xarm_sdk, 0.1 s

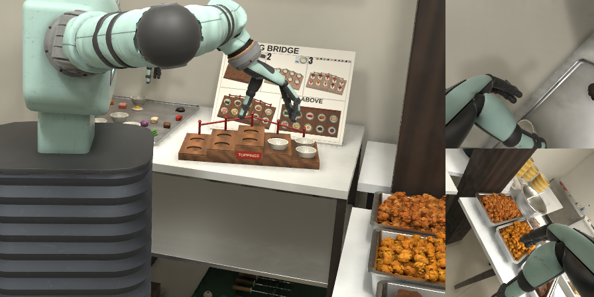R 389 -209 284, 0 0 -100, 100 0 0, 81, tips 13 -10 103, 18 89 104, 3 89 105. L 151 791 112, 0 -1 -100, -37 -93 1, 68, tips 13 1 104, 18 -79 106, 3 -79 105. Base. Camera 188 -1416 641, 9 94 -33, 100 -8 4
right.set_servo_cartesian([389.4, -209.2, 284.0, -179.9, 0.0, 90.0])
right.set_gripper_position(850)
right.move_thumb(12.6, -10.3, 103.3)
right.move_index(17.8, 89.0, 104.3)
right.move_middle(3.4, 89.5, 105.3)
left.set_servo_cartesian([150.9, 790.9, 111.9, 179.4, -0.5, -21.5])
left.set_gripper_position(714)
left.move_thumb(12.9, 1.1, 104.5)
left.move_index(17.8, -79.2, 105.5)
left.move_middle(3.1, -79.2, 105.1)
base.move(0.0, 0.0, 0.0)

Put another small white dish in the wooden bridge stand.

right.set_servo_cartesian([389.5, -209.2, 284.0, -179.9, 0.0, 90.0])
left.set_servo_cartesian([123.0, 818.8, 94.9, 179.9, 0.0, -20.0])
left.set_gripper_position(711)
left.move_index(17.8, -79.4, 105.5)
left.move_middle(3.2, -79.4, 105.1)
